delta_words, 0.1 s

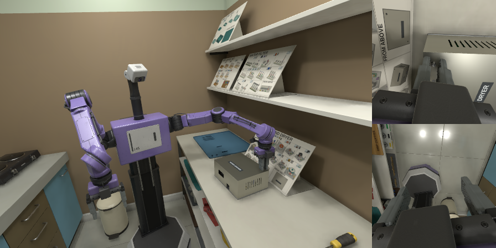R -325 468 510, 0 100 0, -88 0 -47, 94. L 389 547 826, 0 100 0, -98 0 -21, 16. Base. Camera 682, -2 30 95, 100 8 0

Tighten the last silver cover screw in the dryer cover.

R right 0 L right 0 ccw 38 B500500500
